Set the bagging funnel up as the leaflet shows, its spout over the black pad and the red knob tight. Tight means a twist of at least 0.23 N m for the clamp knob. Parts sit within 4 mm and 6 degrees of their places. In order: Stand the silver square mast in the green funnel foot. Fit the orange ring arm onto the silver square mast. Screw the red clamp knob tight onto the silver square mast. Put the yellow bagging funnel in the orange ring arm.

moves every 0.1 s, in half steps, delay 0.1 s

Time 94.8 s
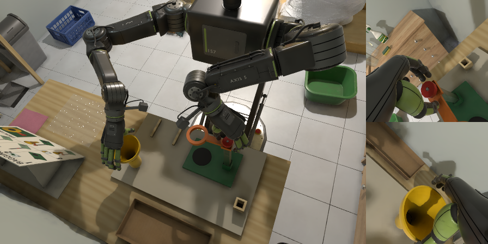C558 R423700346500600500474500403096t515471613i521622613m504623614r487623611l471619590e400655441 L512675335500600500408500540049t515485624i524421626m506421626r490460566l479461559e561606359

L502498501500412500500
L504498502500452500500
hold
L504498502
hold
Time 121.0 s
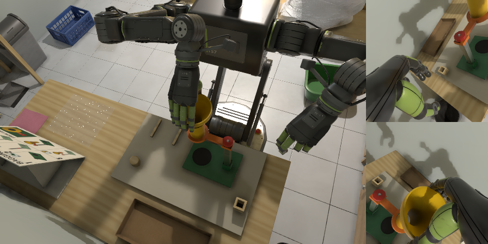C558 R489649348503600499474500403096t515486621i521606623m504604626r487601622l472600605e430620412 L555662326500600500582500557053t515487624i523420626m507419625r490460566l478461560e637643373

R500530500
R500542500
R500544500
R501542498502500501500
R500534500
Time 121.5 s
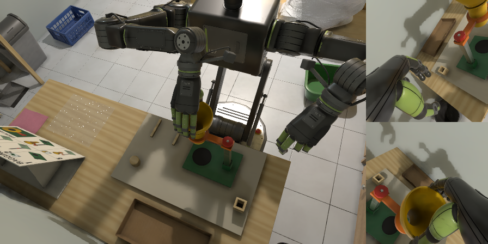C558 R489658348503600499474500403096t515486622i521606623m504604626r487601622l472600605e429624410 L555662326500600500582500557053t515487624i523420626m507419625r490460566l478461560e637643373

R500528500
R499522502
R501518503
R501518503
hold
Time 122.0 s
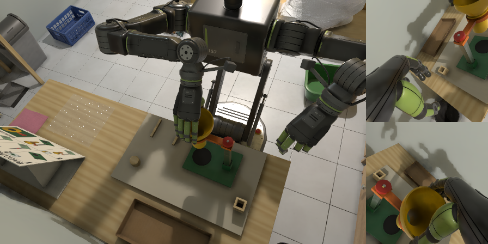C558 R490666347503600500474500403096t515486622i521606623m504604626r487601622l472600605e428627409 L555662326500600500582500557053t515487624i523420626m507419625r490460566l478461560e637643373

R499502502
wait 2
Rt499507502i499496502m501494501r501496501l500501500
R499498502t500502500i500499500m500498500r500499500
Rt500499500i500500499m500501500r500501500
R499494502t500497498i500502498m500504498r500504500l500502499
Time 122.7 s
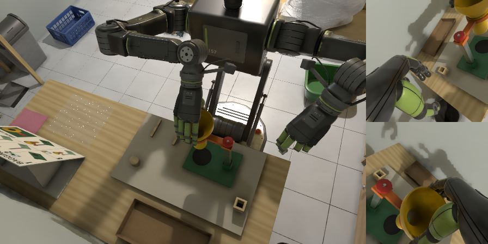C558 R490666347503600500474500403096t515485621i521607623m504604626r487601622l472600605e428628409 L555662326500600500582500557053t515487624i523420626m507419625r490460566l478461560e637643373

R499476502t500495497i500505497m500506497l500504498
R497454505t500489493i500515490m500519487r500523487l499519486
R487448518t499487492i500514491m500516490r500520488
R469456532t500490494i500511493m500513492
R447472550m500504497
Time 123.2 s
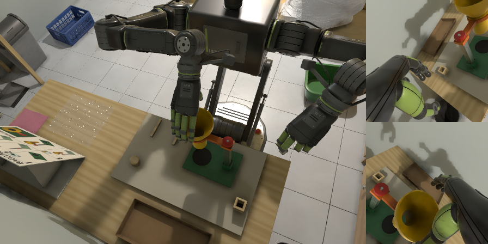C558 R488658349503600500474500403096t515471614i521621614m504622615r487623611l471617593e428624410 L556662326500600500582500557053t515487624i523420626m507419625r490460566l478461560e637643373

R430488566i500502499l499503497
R422496574
R420496575l500502498
R422496574e439516586
R426496571
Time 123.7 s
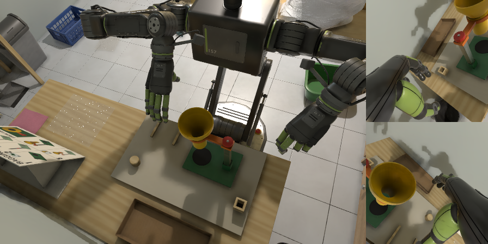C558 R469656366503600499474500403096t515469612i521624612m504624613r487625610l471620589e413627427 L555662327500600500582500557053t515487624i523420626m507419625r490460566l478461560e637643373

R438496559
R455498543
R478498523
hold
R499498502500500500500
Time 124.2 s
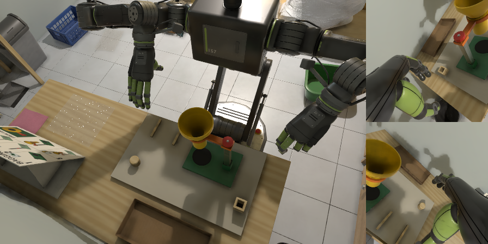C558 R457655377503600499474500403096t515469612i521624612m504624613r487625610l471620589e403631443 L555662327500600500582500557053t515487624i523420626m507419625r490460566l478461560e637643373

hold
hold
hold
hold
hold
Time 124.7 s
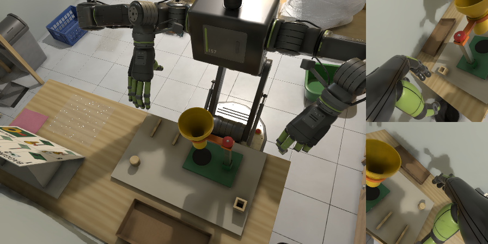C558 R457655377503600499474500403096t515469612i521624612m504624613r487625610l471620589e403631444 L555662326500600500582500557053t515487624i523420626m507419625r490460566l478461560e637643373

hold
hold
hold
hold
hold
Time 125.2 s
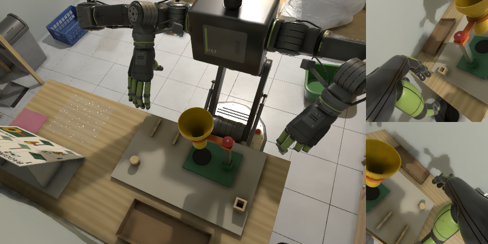C558 R457655377503600499474500403096t515469612i521624612m504624613r487625610l471620589e403631444 L555662326500600500582500557053t515487624i523420626m507419625r490460566l478461560e637643373

done
